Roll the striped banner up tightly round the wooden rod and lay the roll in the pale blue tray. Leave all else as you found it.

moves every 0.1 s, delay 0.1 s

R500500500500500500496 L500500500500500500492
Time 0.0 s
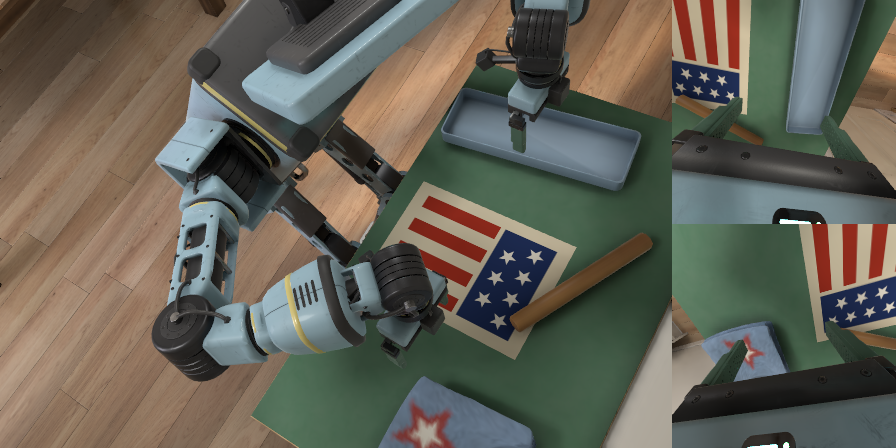C560 R471764333500600500559500581110e395720322 L526754418500600500558500581110e541711493

R505501502500497500500 L501501500500495500500
R512502505500492500490 L504504499500488500483
R525505511500486500500 L508508499500481500500
R539508517500482500494 L511512498500475500488
R549509521500480500500 L514514498500472500500
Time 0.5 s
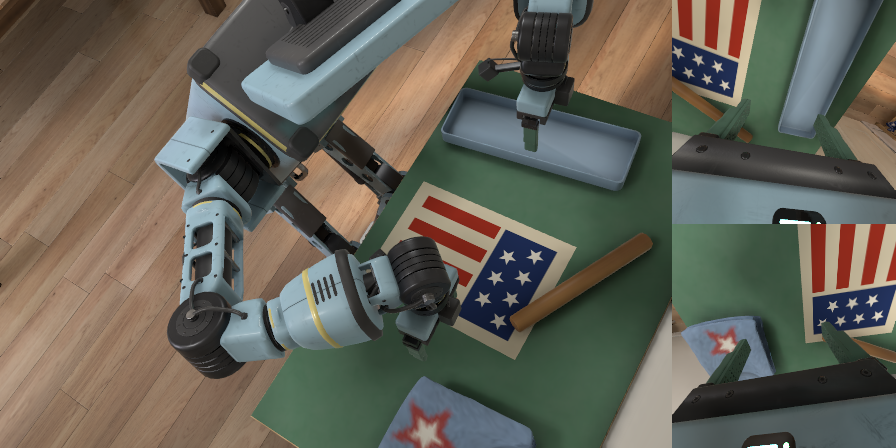C560 R479766337500600500545500589094e401720323 L528756418500600500539500592083e541711493

R553510522500479500493e552499516 L515515498500471500487e501502502
R553511523500479500500e552500520 L515515497500471500500e500501500
R553510523500479499494e551504524 L515514497500471500488e501502499
R553511523500480499500e550507527 L515515497500471500500e501503499
R553512522499480499494e550508532 L515515498500471500488
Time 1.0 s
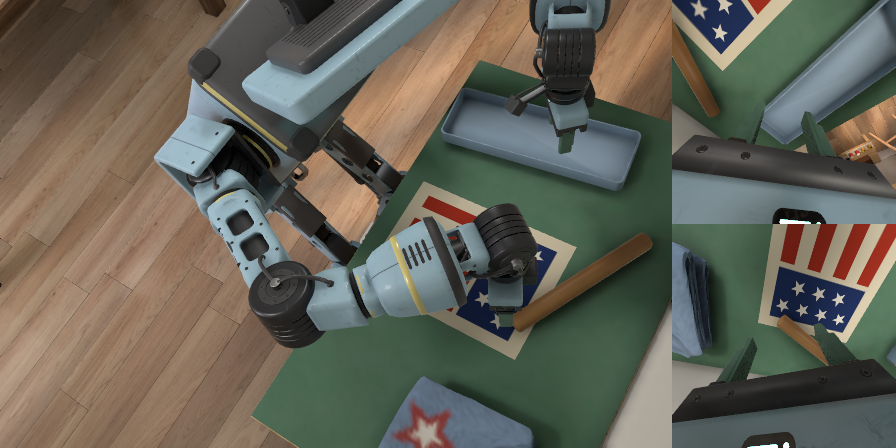C560 R508771349499600501507499600081e429720332 L536764416500600500484500599052e542713493

R552516522499479499500e549513536 L515515498500472500500
R551520522500479499500e547515541 L515515497500471499500
R544525518500480500500 L513515498500471499500
R534528514499480499500 L512512498500472500500
R521527508499482499500 L510510498500474500500
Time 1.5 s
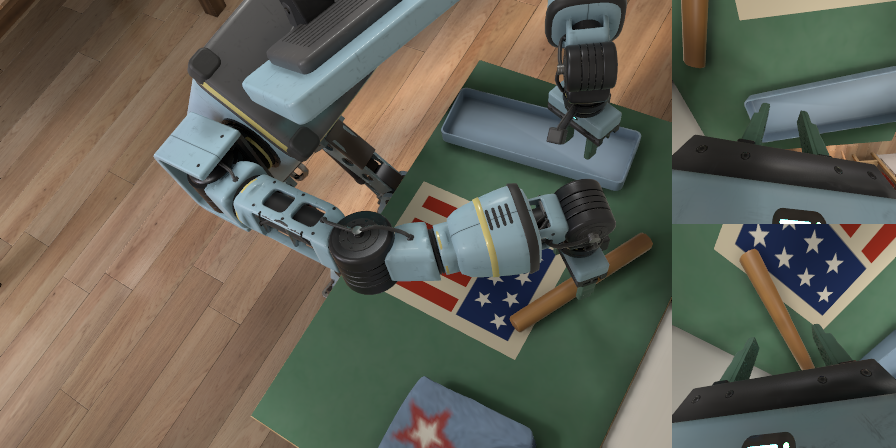C560 R534782360499600500469499595075e456728353 L544772415500600500434500576040e542715492

R509520502500485499500 L506506498500479500500
R502512499500490499500 L502503499500487500500
hold
L500500501500499499500
hold
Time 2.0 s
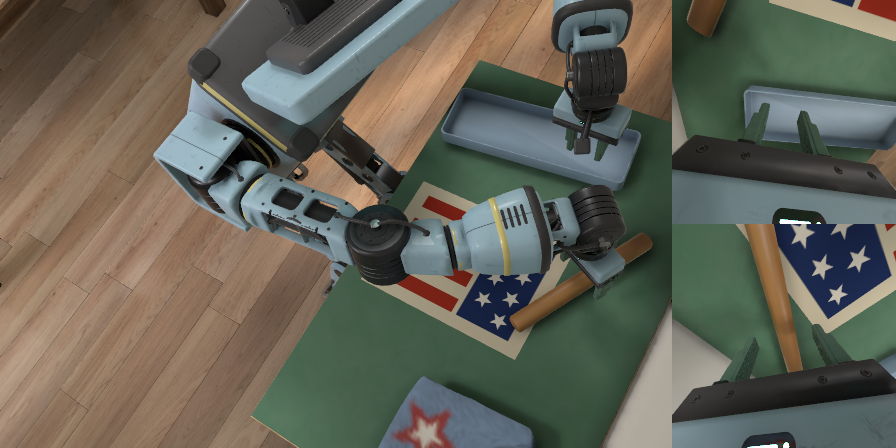C560 R538790361500600500451500587075e460734358 L547775414500600500417499555040e542716491

R500500500500500500493
R500503500
R500508500500500500486
R500515500
R500521500
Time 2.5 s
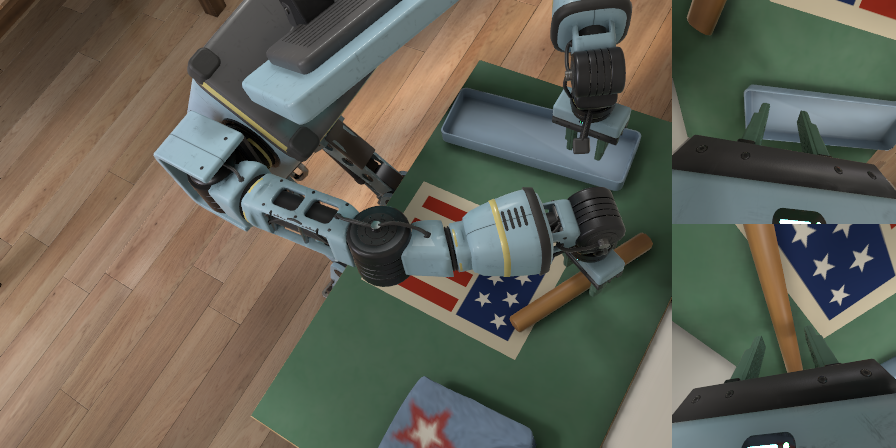C560 R538793361500600500451500587056e460736358 L547775414500600500417500555040e542716491

R500520500
R500515500
R500507500
hold
hold
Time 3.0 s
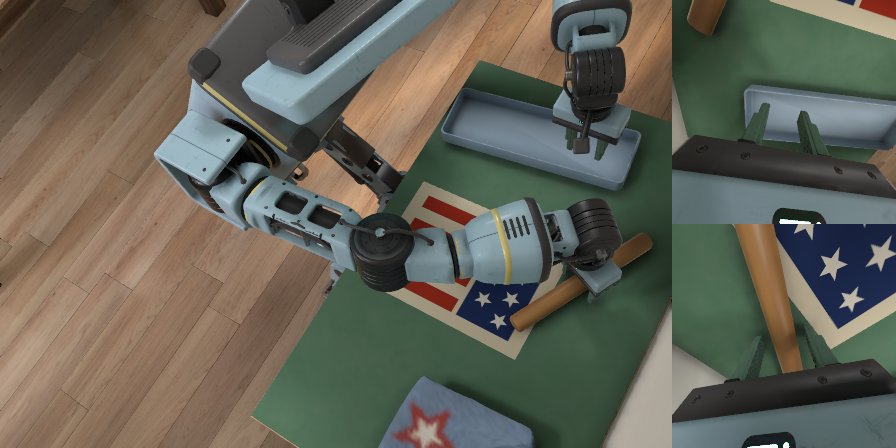C560 R538800362500600500451500587056e461740358 L547775414500600500417500555040e542716491

R500500500500500500460
R500500500500500500460
R500500500500500500460
R500500500500500500462
hold
hold
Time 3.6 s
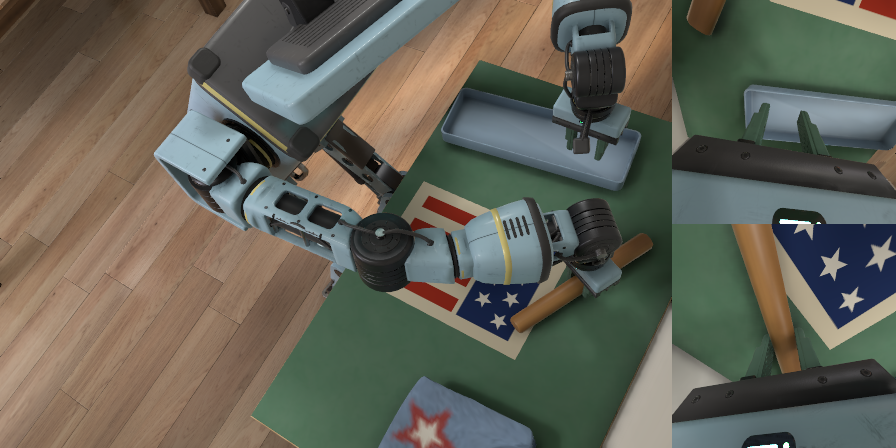C560 R538800362500600500451500587030e460740358 L547775414500600500417500555040e542716491

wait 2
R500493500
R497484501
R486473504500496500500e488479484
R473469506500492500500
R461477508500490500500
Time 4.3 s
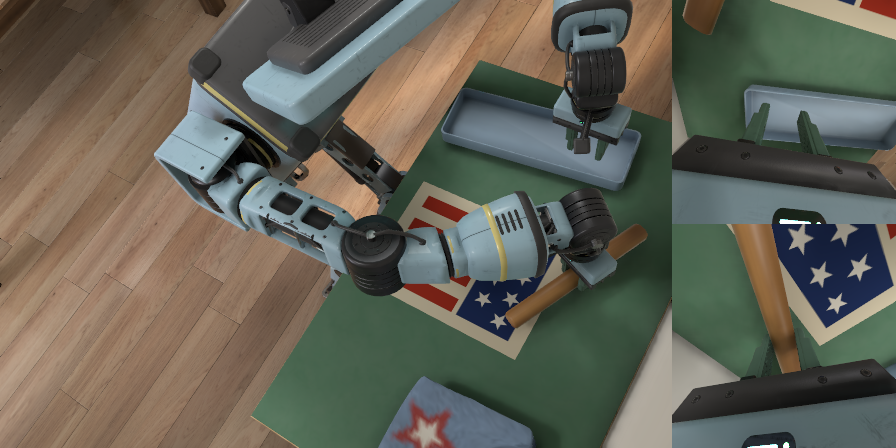C560 R534792363500600499447501585030e458735355 L547775414500600500417500555040e542716491

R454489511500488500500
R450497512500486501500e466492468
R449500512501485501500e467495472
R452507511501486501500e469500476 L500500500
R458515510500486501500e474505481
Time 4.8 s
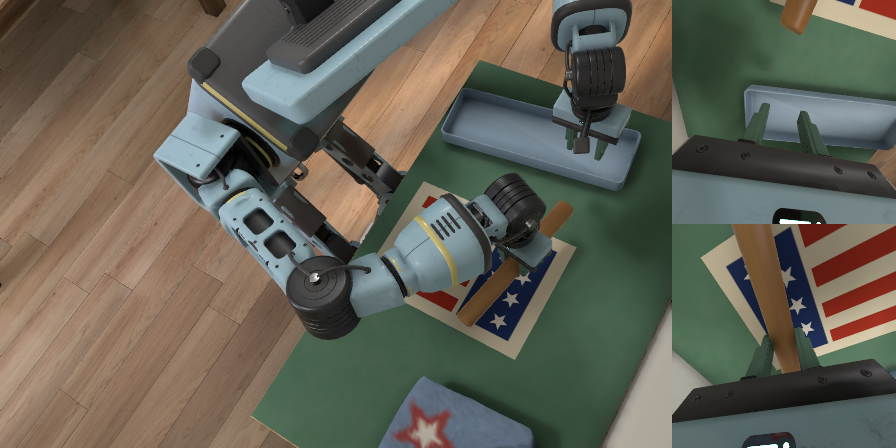C560 R508788369501600500428501569030e440729337 L547775415500600500417500555040e542716491

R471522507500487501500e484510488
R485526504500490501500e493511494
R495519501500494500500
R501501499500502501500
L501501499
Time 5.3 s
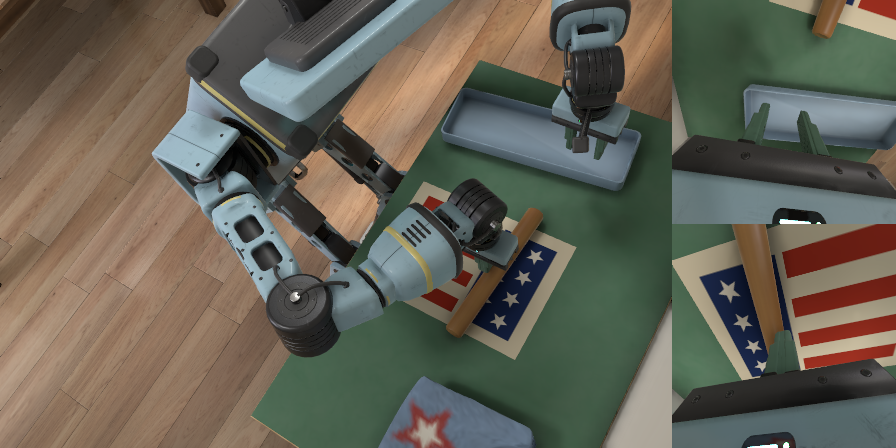C560 R498794372501600499417502556000e432731331 L546774415500600500417500555040e542716491

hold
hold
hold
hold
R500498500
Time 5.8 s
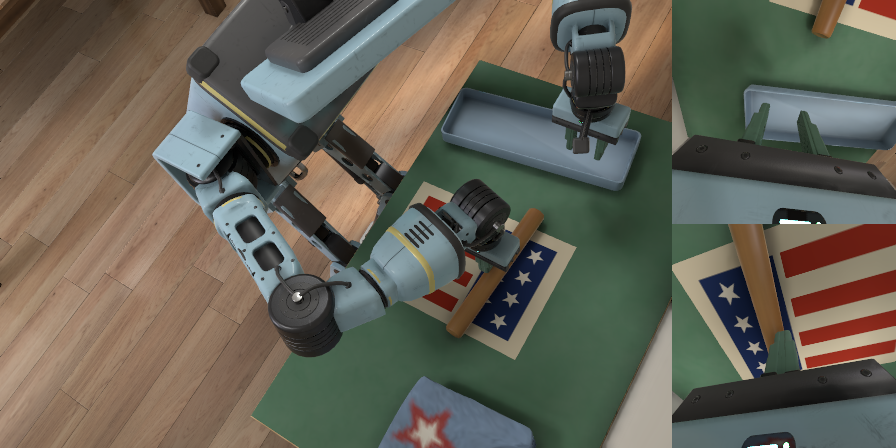C560 R498794372500600500419500559000e432731331 L547775414500600500417500555040e542716491

R500495500500500500523
R502492499
R504491499500501500540
R507494498501502500540
R508497497501503500530
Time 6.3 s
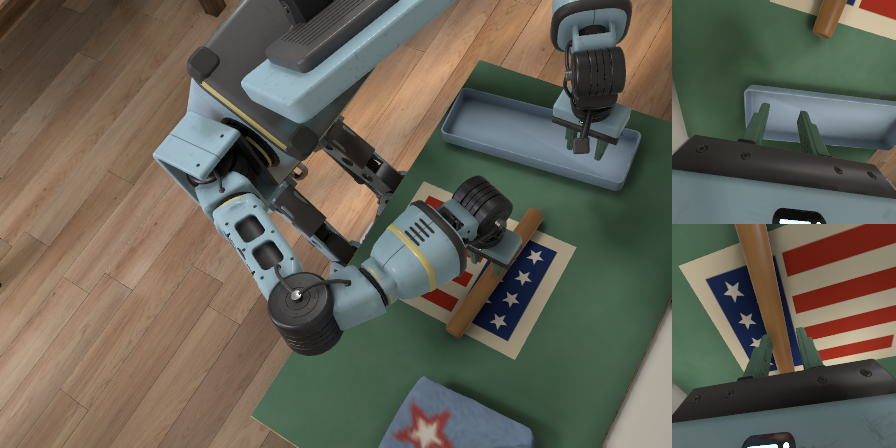C560 R499791371500600500419500559042e432730332 L547775414500600500417500555040e542716491

R507500498
R505500499500502500500
hold
hold
hold
R500505500500500500497
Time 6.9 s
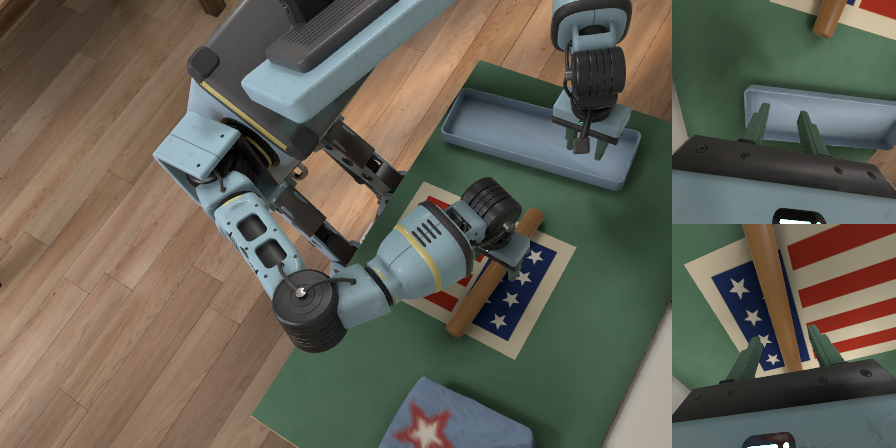C560 R502791370500600501422500562065e434730333 L547775414500600500417500555040e542716491

R500511500500500500491
R500518500
R501521500
R501517500499499500500
R500510500
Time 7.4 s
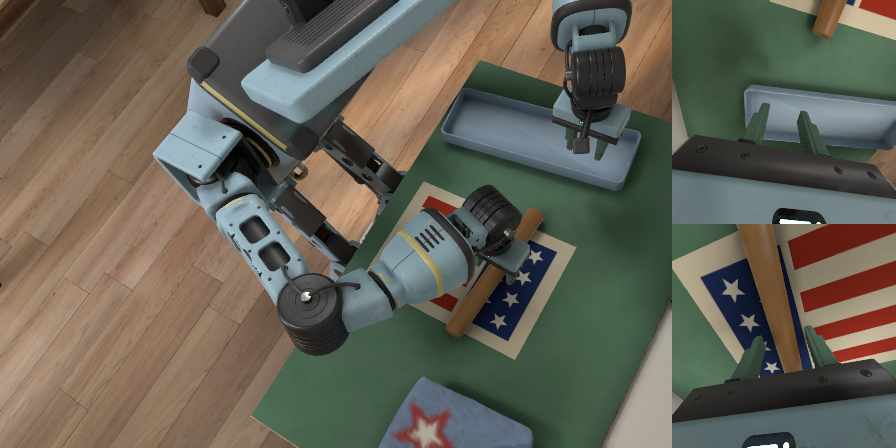C560 R502798370500600501422499562056e435734332 L547775414500600500417500555040e542716491

R500505501500500499500
hold
hold
R500500499500500500460
R500500499500500500460
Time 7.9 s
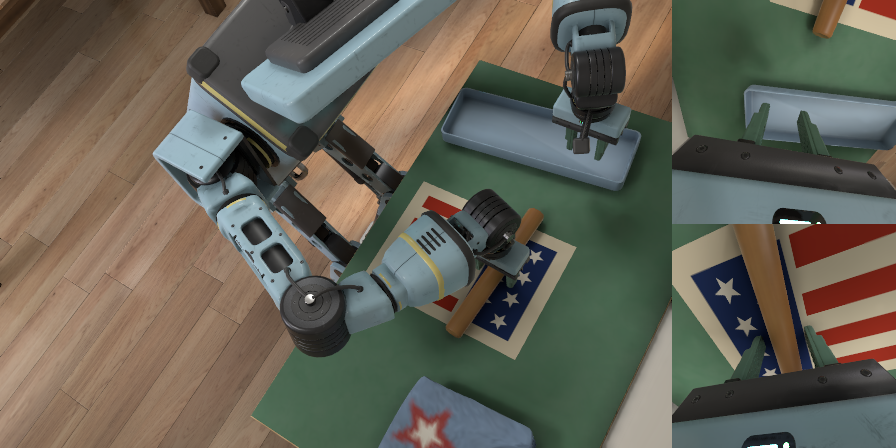C560 R502801371500600500421500562056e435735332 L547775414500600500417500555040e542716491

R500500500500500500460
R500500500500500500464
hold
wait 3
R500496500
R499493501e499492500
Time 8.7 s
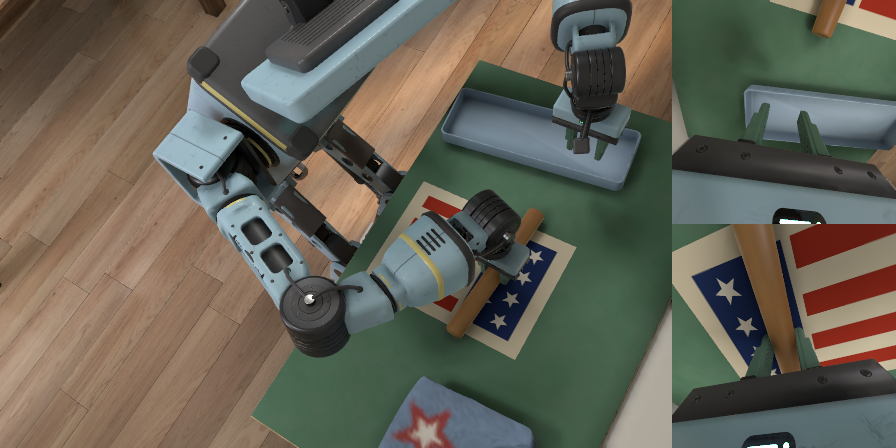C560 R502801370501600500421500562030e435736332 L547775414500600500417500555040e542716491

R497490502500499500500
R494489502500497500500
R491493502500496500500
R489501503500496501500
R492507503500496501500
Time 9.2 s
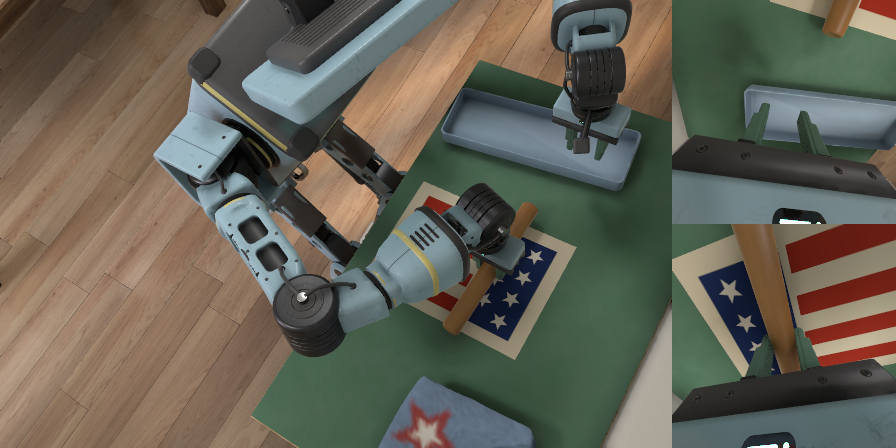C560 R499796371501600500419501559030e433732332 L547775414500600500417500555040e542716491

R496509501500497500500
R499508500
R500505500500499500500
hold
hold
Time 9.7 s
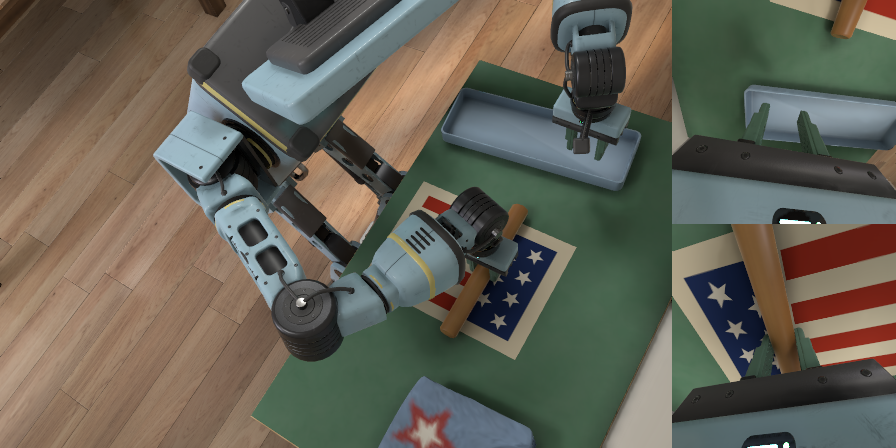C560 R497800372500600500416500555030e432734331 L547775414500600501417500555040e542716491

hold
R500500500500500500520
hold
hold
hold
R500496500 L498501496
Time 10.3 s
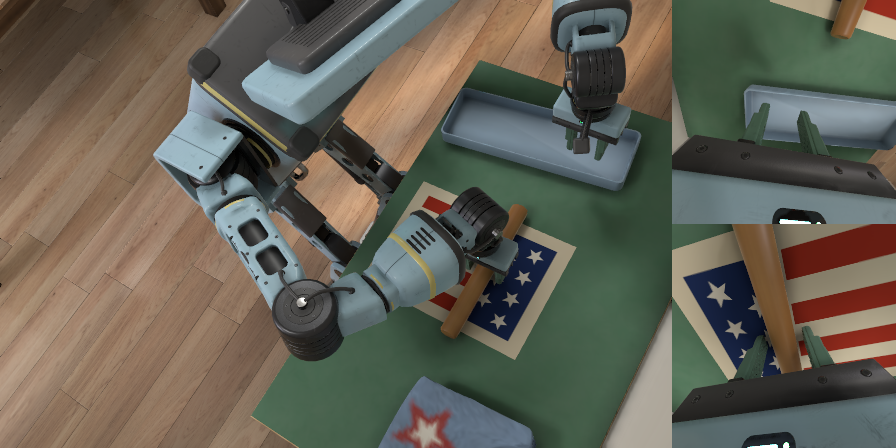C560 R497800372500600500416500555050e432735331 L547775414500600500417500555040e542716491

R500489500 L495503490
R501479495 L490507479
R503470486 L484512466
R507472473500500500497e493487498 L479516457
R510485460e492493496 L477517454
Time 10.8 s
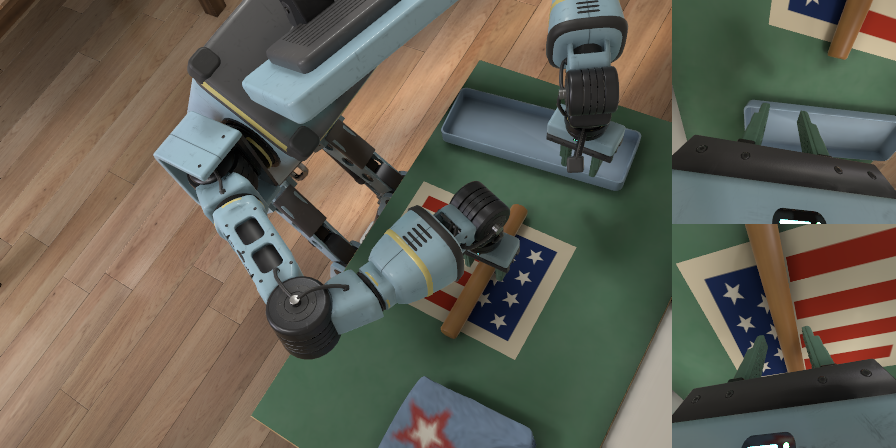C560 R498791369500600500416500555050e431731331 L542778405500600501417500555040e541718482

R512497454500500500497e494500496 L478520454
R513505452 L479523455499500500500
R512513459500500500496 L482526461
R508524472 L486530471
R504526485 L491528482
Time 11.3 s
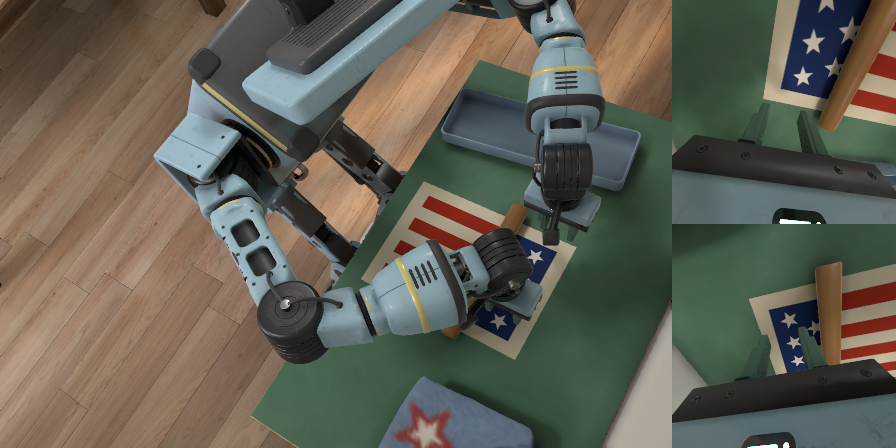C560 R504790346500600500416500555040e428732329 L530789381500600501417500555040e531726458

R502520494 L496520493e495508491
R501511499 L500512499
L500505500
hold
R500500500
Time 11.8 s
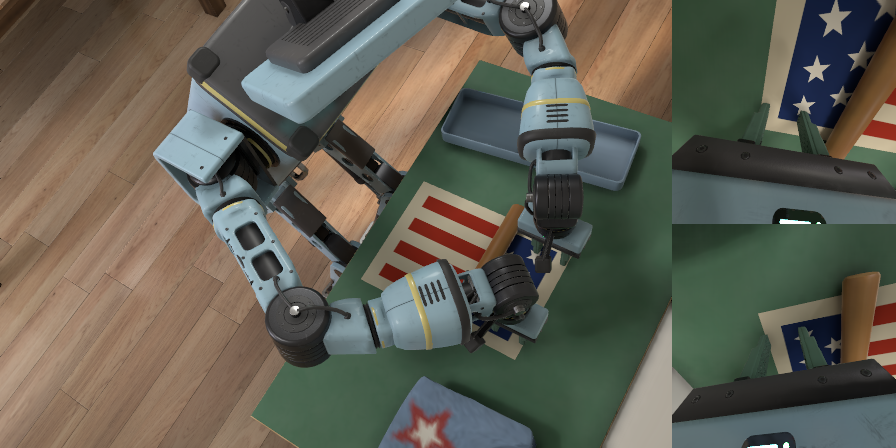C560 R505799342500600500416500555040e429736329 L528799377500600500417500555040e528731452

hold
R499503500 L501500499
R499507500500501500500 L502501498
R500508499 L502502497
R500505499 L501503498
R500503500 L500503500
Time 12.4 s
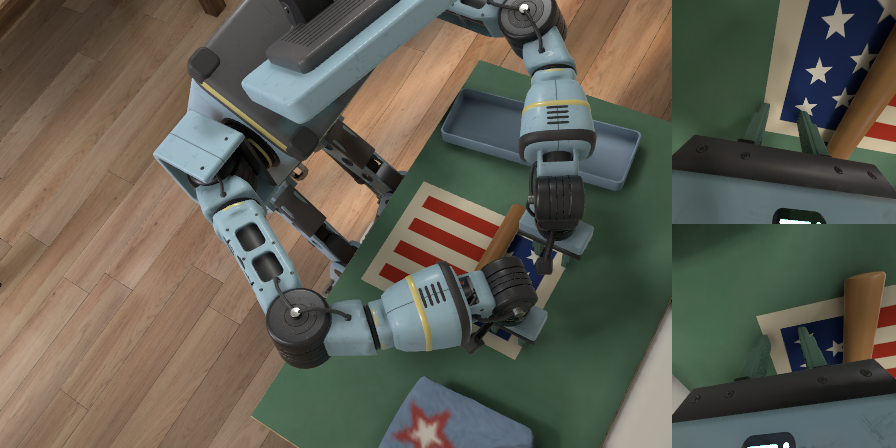C560 R505802342500600500417500555040e429738329 L528800376500600500417500555040e528732452

R500503500
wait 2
R500503500500500500492 L500503500500500501492
hold
R501503500500500500492 L500503500500500500500
R501503499500500500492 L500503500500500500492
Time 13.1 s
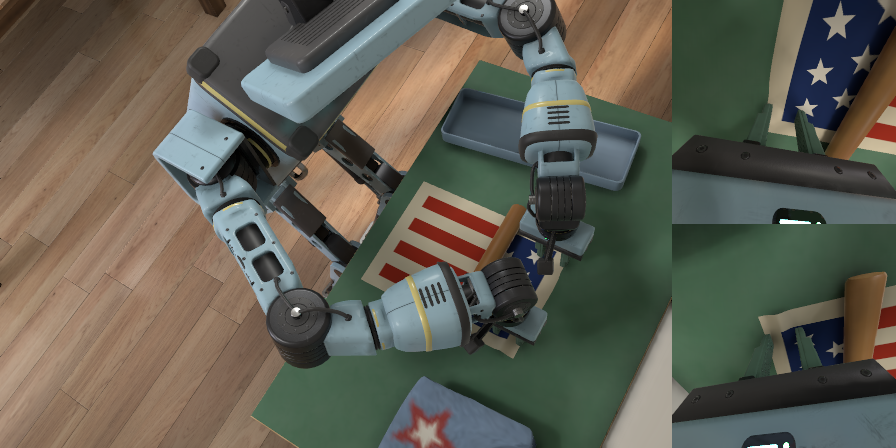C560 R505802342500600500417500555028e429738329 L528800376500600500417500555032e528732452

R501503499500500499492
R500503499499500499492 L500503500500500500492
R500503499499500500492
R501503499500500500492 L501503500500500500492
R502503499500500500494
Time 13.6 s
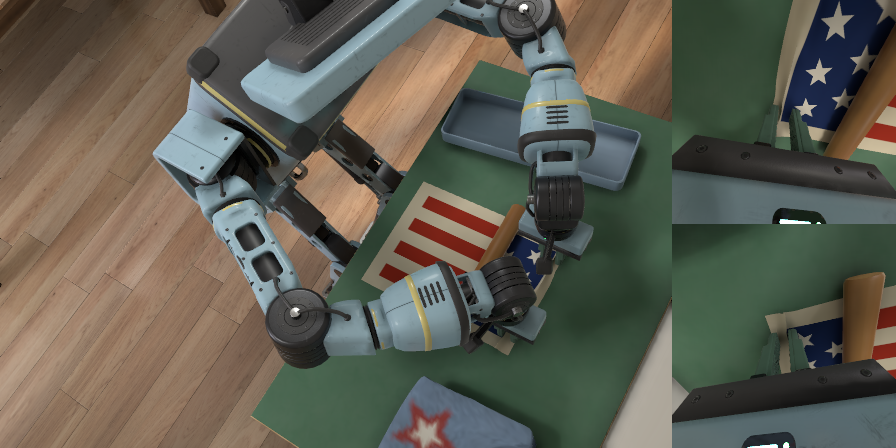C560 R505802342500600500417500555014e429738329 L528800376500600499417501555017e528732452

R501503499500501500496 L501503500500500500496
R501503499500501500497
L501503500501500500497
R501503499500500499497
hold
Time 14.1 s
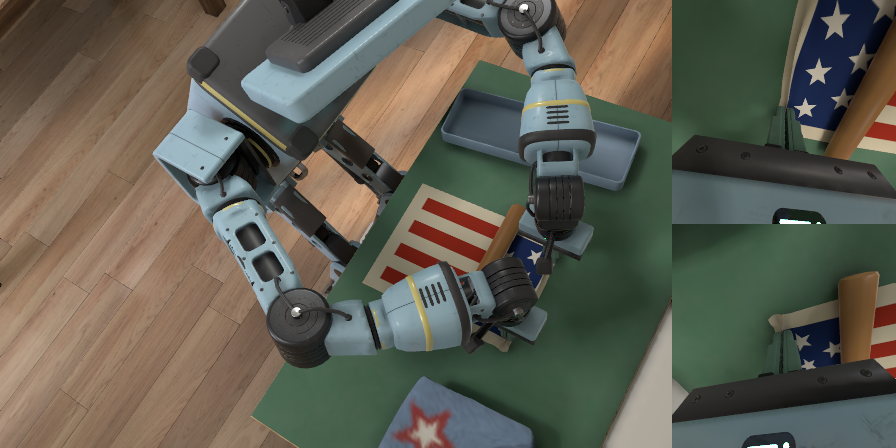C560 R505802342500600500417500556002e429738329 L528800376500600500417500555002e528732452

hold
hold
R500498499499500499500 L501497501499500499500
R499491500498500498500 L500490501
R497481502498500497500 L496479503498500497500
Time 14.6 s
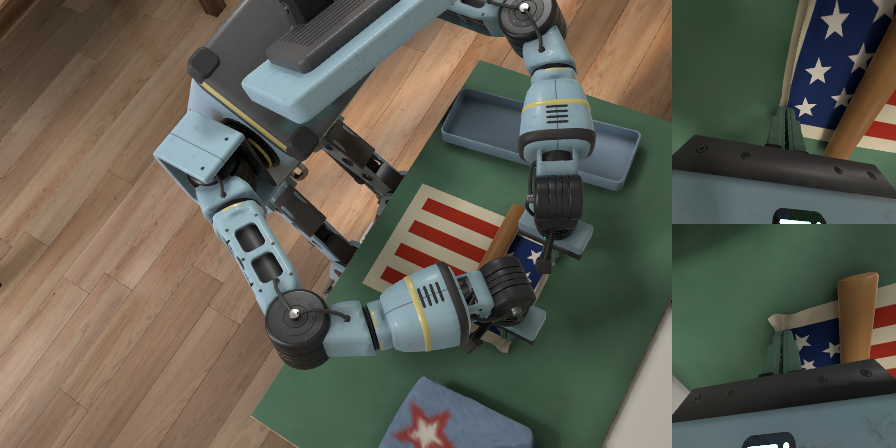C560 R505801342501600499417501556002e428738329 L528799376501600499417501555002e528731452

R493474505497500496500 L491471506497500495500
R488473507497500495500 L486469509497500495500
R484475509497500495500e479484492 L482472511497499495500
R480480512497500495500 L478478513497500495500
R478485514496500495500 L475483516497500495500
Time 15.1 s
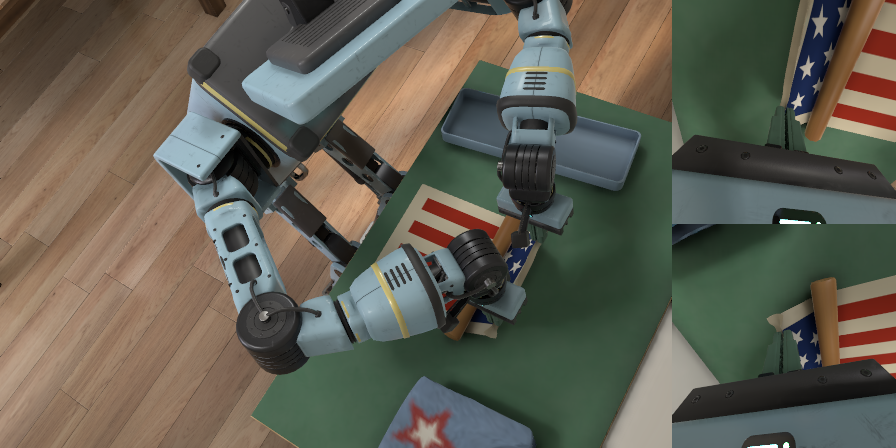C560 R499788346510599494418512555002e421731326 L521784380510599493417512554002e530720458

R477490514496500495500 L473490517497500495500e498478510
R476496515497500495500 L472497517497500495500
R476503515497500494500 L473505516497500495500
R476508515497499494500 L474512515497500495500
R477514514497499495500 L478518513497500494500
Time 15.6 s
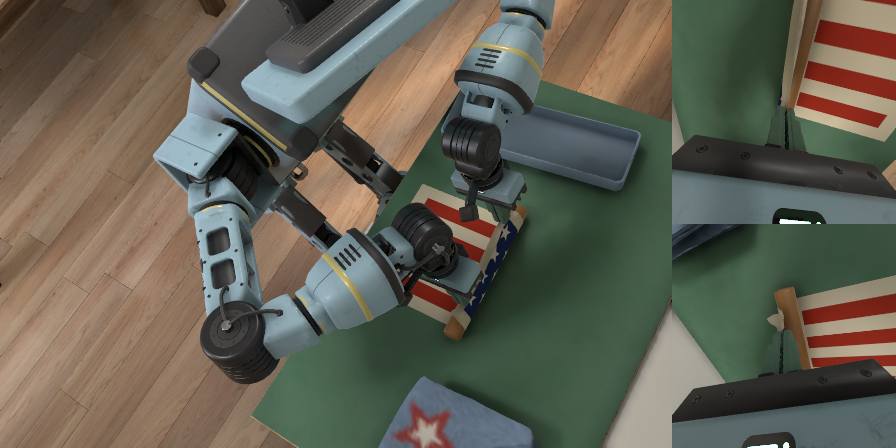C560 R486785354521597487420525554002e409729322 L507782389520597487419524553002e529710463

R480520512497500495500 L483524510497500495500
R485525509497500496500 L491527506497500496500
R492527505497500496500e496511498 L498528502498500496500
R499523500e501508499 L503521498e498507492
R505514497 L505513496
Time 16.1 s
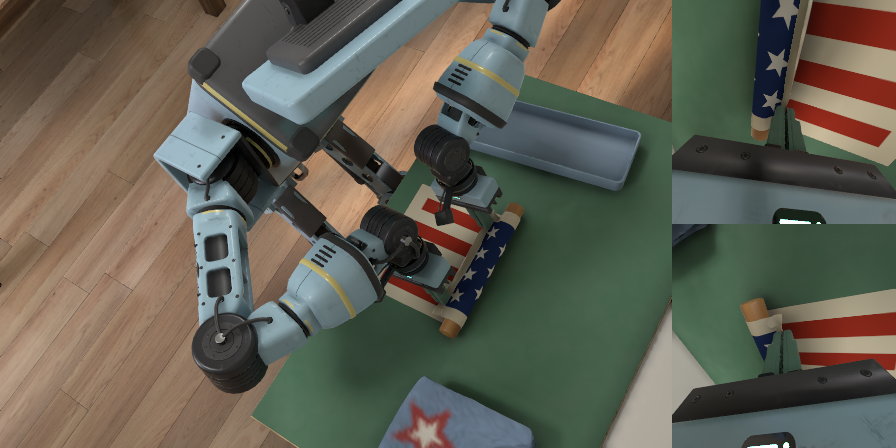C560 R478797359529594482422534552002e402734320 L501796393528594482421533552002e528712460

R506507497 L506506497
R504504498 L504504498
L503501498
R502502498
hold
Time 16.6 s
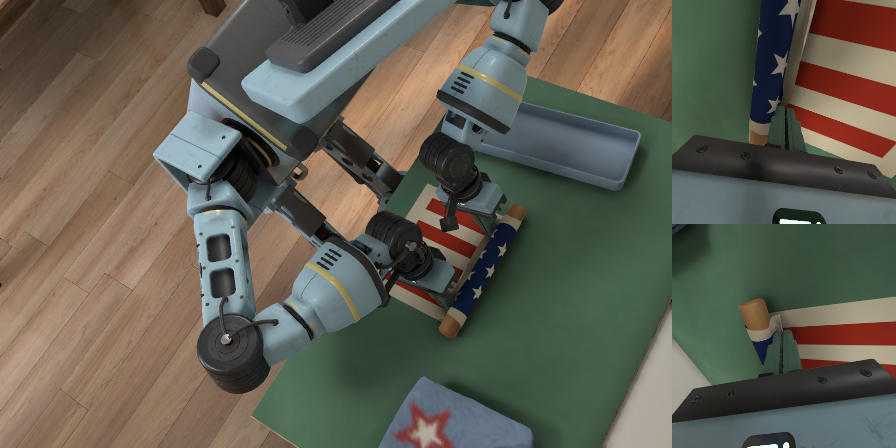C560 R479800358529594482422534552002e404736320 L503798392529594482421534552002e528714458

hold
R499501500500500500514 L499500501499500500514
R497500501 L497499502
R496497502 L496496502
R496494502 L496494502
R496490502 L497491505
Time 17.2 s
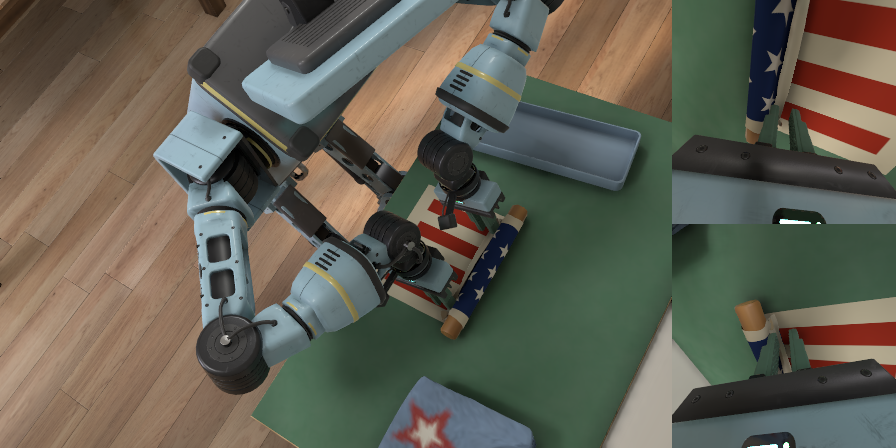C560 R478799359529594482422535552016e403736320 L502797392529594481421534552016e528713459

R496486503 L499487508501500500508
R496480505 L502482513502500501500
R498476505499500500509 L505480516502500503512
R504475505495496500500 L509482518503499505500
R512478504490490501521 L512485519504499506512
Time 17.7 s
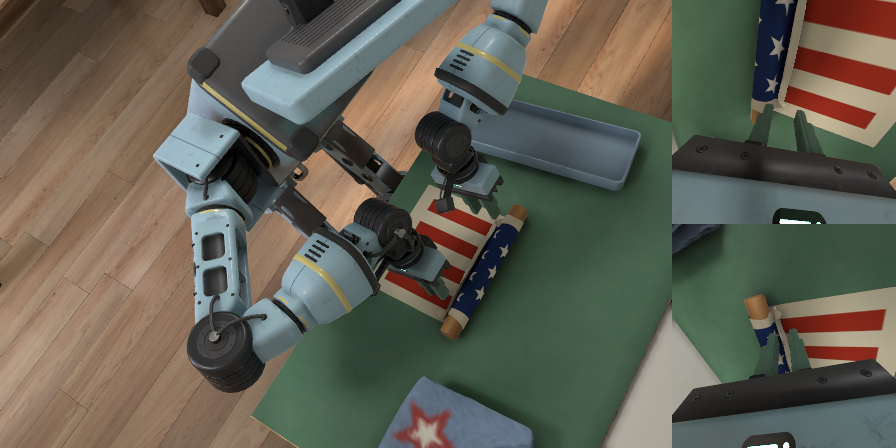C560 R476790361529594481422535552019e402732321 L502789398527595483421532552036e530708465

R520485502485485502500e527482509 L515488518504500506500
R526491501481483501516 L518491518504500506512
R528496500480482501500 L520493518504499507500
R528499499480481501516 L520495517504499507513e510503525
R529500499480481501500 L520495516503499506500e508502524
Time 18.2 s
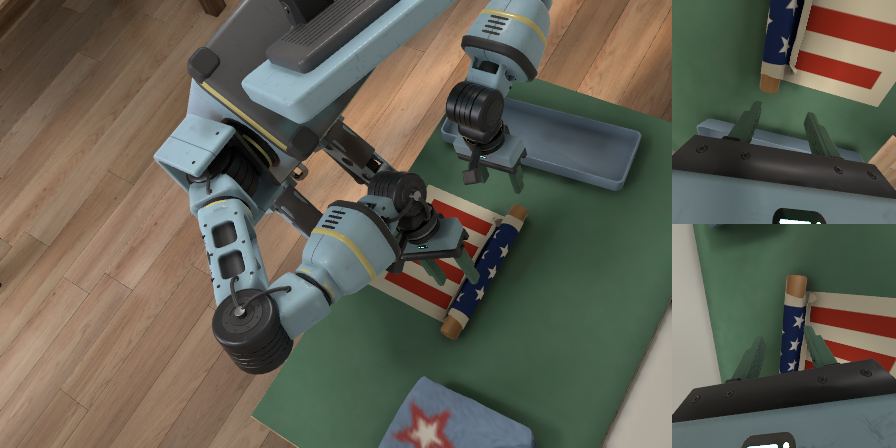C560 R487783362535586464411543517054e416724325 L511783408515598490417518553060e537709480

R529500499480481501516 L520495516503500506500e507504522
R529499500480481501500 L519496516504500506500
R529499500480482500516 L516497513504499506500
R529500501480482500500 L510497509504499505500
R529500501480481501512 L506498506503500504500
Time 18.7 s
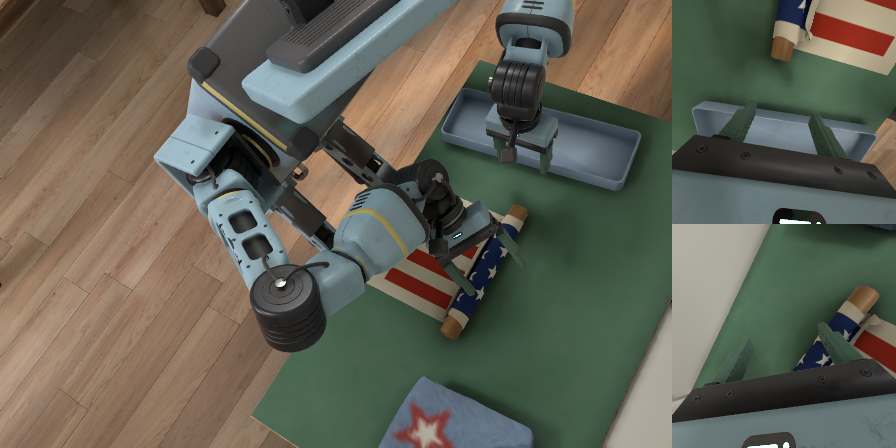C560 R504783361550570449413538468098e429721332 L521780416503600497415504553073e540711491

R528499501480481501500e515493512
R528499501480481501500e514494512
R526499502480481501500e511496509 L500500500
R523500502481482501500e509496508
R516500502484484500500e505495506
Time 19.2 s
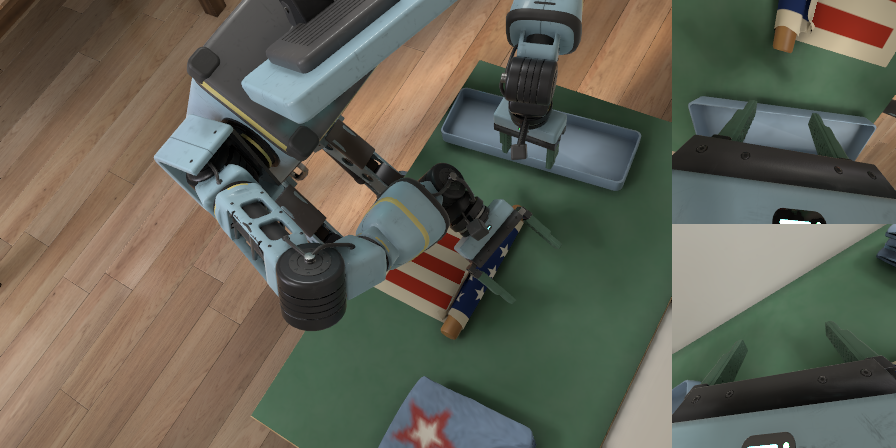C560 R519783361568551447432515428110e438719338 L523780418500600500415500553073e541712492

R509499502488488500500e502497503
R504499501493494500500
R502500500498498500500
hold
hold
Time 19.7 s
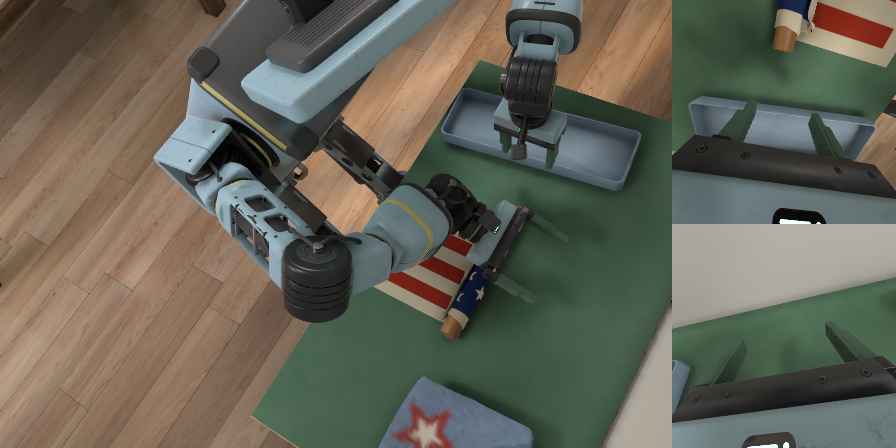C560 R524783362577542451447500415110e439717340 L523780418500600500415500553073e541712492

B499500500
B492498500
B478495500
B463491501
B452489501
